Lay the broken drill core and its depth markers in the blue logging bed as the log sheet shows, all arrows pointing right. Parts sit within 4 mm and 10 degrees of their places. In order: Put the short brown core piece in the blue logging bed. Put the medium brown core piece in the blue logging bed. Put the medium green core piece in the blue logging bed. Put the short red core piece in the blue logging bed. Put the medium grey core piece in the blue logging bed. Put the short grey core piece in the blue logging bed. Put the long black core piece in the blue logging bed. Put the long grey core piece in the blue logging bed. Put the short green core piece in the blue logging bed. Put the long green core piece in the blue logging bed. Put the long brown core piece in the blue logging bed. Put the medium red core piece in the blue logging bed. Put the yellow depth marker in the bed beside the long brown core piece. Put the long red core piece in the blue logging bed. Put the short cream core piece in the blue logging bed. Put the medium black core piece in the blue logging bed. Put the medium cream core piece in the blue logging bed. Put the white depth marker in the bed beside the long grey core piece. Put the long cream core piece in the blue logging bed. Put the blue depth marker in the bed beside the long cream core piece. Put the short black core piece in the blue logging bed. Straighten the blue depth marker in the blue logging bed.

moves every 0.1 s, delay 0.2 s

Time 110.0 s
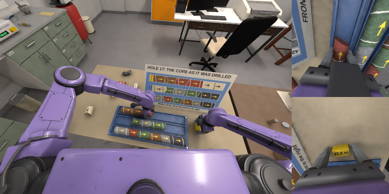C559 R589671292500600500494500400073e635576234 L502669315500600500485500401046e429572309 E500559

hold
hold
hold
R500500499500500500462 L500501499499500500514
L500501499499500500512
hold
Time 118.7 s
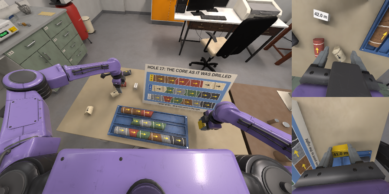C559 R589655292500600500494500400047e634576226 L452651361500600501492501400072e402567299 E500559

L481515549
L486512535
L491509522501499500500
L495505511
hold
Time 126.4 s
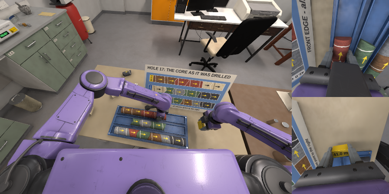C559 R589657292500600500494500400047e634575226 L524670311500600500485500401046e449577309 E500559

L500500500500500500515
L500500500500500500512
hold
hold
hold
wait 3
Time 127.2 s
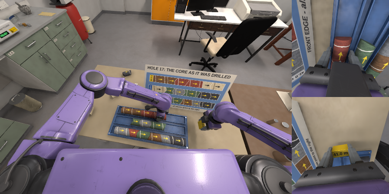C559 R589656292500600500494500400047e634575226 L524670311500600500485500401058e449577309 E500559

L499496499
L499488499
L500480500
L500473500
L497471500500501500500e492483501
L489473501500504500500e484485502
L474479502500508500500e471488502
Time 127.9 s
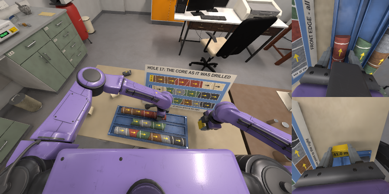C559 R589656292500600500494500400047e634575226 L524664311500600500484500401058e448573309 E500559

L453485504499514500500e453488500
R499500500e500500500 L435489506499520501500e436491497
L424492506499524501500e425493490
L420493506500525501500e423497483
L419496506500525500500e422500475
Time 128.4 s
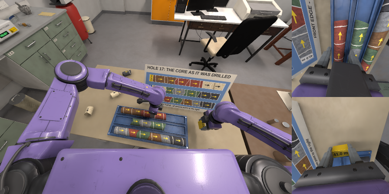C559 R588656292500600500494500400047e634576225 L513655312500600500473500404058e432566309 E500559

L420496506500525501500e424501467
L420498506499525501500e428504459
L419499506499525501500e433505452
L419501507500525501500e439507446
L419502506500526501500e445508441
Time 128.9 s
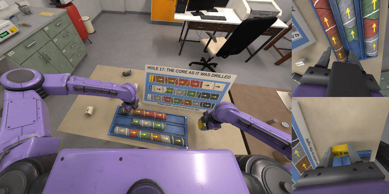C559 R589656292500600500494500400047e634576226 L478652314501600500439501421058e398566296 E500559

L419504506500526501500e455510440
L419504506500525501500e462510439
L419506506500525501500e470510441
L419507506500525501500e477510445
L419510506499525501500
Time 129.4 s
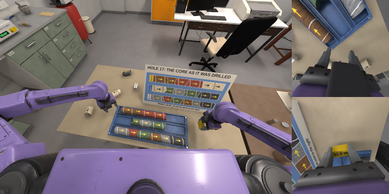C559 R589656292500600500494500400047e634575226 L439653317501600500411501454058e375570270 E500559

L422510506500524501500
L430509506500522501500
L443508505500518501500
L460506503500513501500
L475504502500507501500
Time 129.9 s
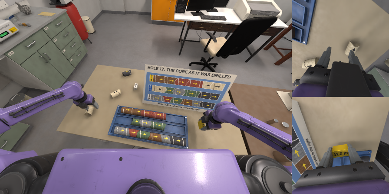C559 R589656292500600500494500400047e634575226 L405656319500600500401500489058e368574249 E500559

hold
L496501500500501500500
L500500500
hold
hold
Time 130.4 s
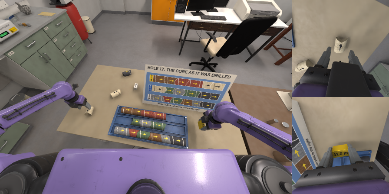C559 R589656292500600500494500400047e634575226 L393658320500600500400500501058e367574245 E500559

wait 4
L500501499
L500502499
hold
L501501500
hold
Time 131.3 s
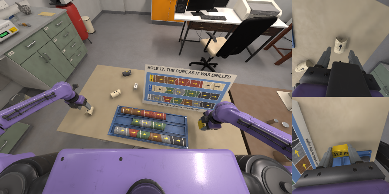C559 R589656292500600500494500400047e634575226 L393658320500600500400500502058e367574245 E500559

hold
L500500500
L500505500500500500514
L499514501
L499524501
L499529501
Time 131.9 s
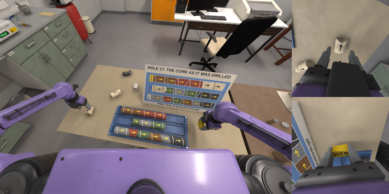C559 R589656292500600500494500400047e634575226 L393659320500600500400500502071e367574246 E500559

L500527500
L500521500
L500514499
L500507500
L500503500
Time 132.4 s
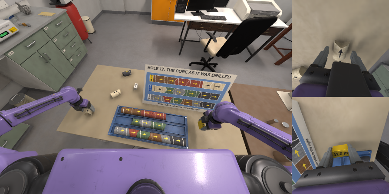C559 R589656292500600500494500400047e634575226 L393670320500600499400500502072e368575251 E500559

hold
hold
hold
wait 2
L500500500500500501462
hold
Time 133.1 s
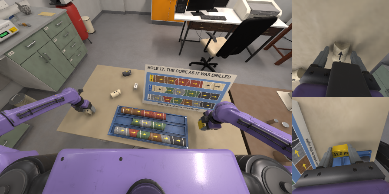C559 R589656292500600500494500400047e634575226 L393672320500600500400500502072e368575252 E500559

hold
hold
L500496500
L500488500
L500477500
L501468500
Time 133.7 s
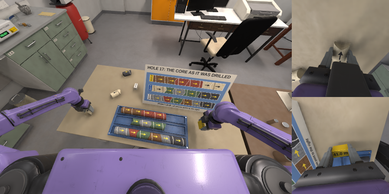C559 R589656292500600500494500400047e634575226 L393672320499600500400499502046e368575252 E500559

L505465499500499500500
L513468499500496500500
L529476497500492500500
L550483496500486500500
L568487494500482500500
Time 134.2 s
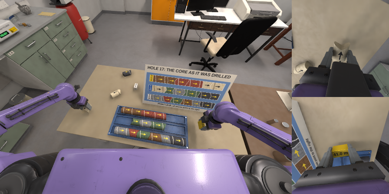C559 R589656292500600500494500400047e634575226 L394661320499600500400499501046e367574246 E500559

Re499500500 L579490493500479500500e509494539
L582492492500478499500
L584494492500477499500
L583494492500477499500
L583495492500477499500e537490564
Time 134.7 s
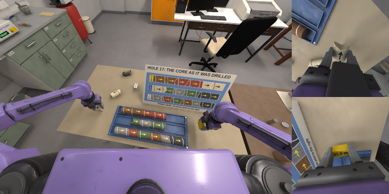C559 R589656292500600500494500400047e634576226 L419654318499600500403499477046e370572259 E500559

L583496492500478499500e546492563
L583498493500478499500e554493561
L583499492500477499500e563494557
L583500492500477499500e569494551
L584501492500477499500e574496544
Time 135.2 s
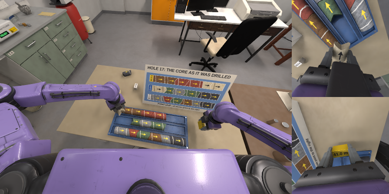C559 R589656292500600500494500400047e634576226 L460652315499600500418499442046e387567287 E500559

L584501493501477499500e578498536
L584503493501477499500e580501527
L583504492501477499500e581504518
L583505492500478499500e581506510
L583506492500477499500e581509502
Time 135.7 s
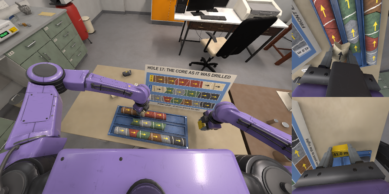C559 R589656292500600500494500400047e634576226 L497653312499600500444499417046e420566306 E500559

L580506493501478499500e577510494
Re500499500 L571506494501481499500e567512489
L557505496501485499500e553510487
L539503498500489498500e535508490
L523503499500493498500e521506493
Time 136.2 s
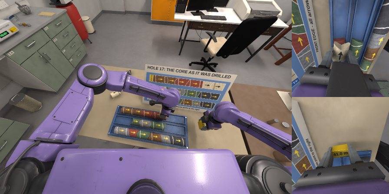C559 R588656292500600500494500400047e634576225 L532656309498600500474499403046e455569307 E500559

L510500501
hold
L500499501501500500500
hold
hold
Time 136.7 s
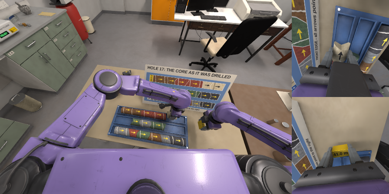C559 R589656292500600500494500400047e634576226 L543657308500600499484499401046e465572305 E500559

hold
hold
hold
L500508499
L499517499
L498525499499500499500
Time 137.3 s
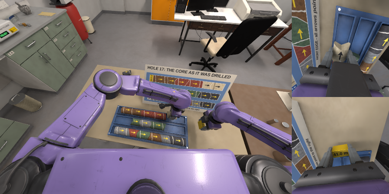C559 R589656292500600500494500400047e634576226 L543657308500600500484500401046e465572305 E500559

L496524500e499516500
L497521500e499515499
L497517500e501512499
L499512500e502508498
hold
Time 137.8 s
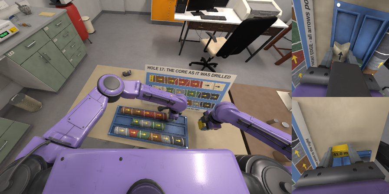C559 R589656292500600500494500400047e634576226 L542668308500600499484499401046e466578304 E500559

L500502499
hold
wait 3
R500497500 L500499500
hold
hold
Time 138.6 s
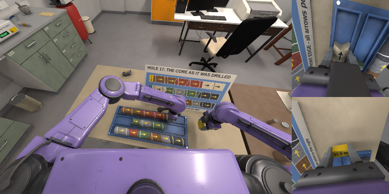C559 R589656292500600500494500400047e634576226 L542670308500600500484500401046e466579304 E500559

hold
L500500500500500500515
L500500500500500500512
hold
hold
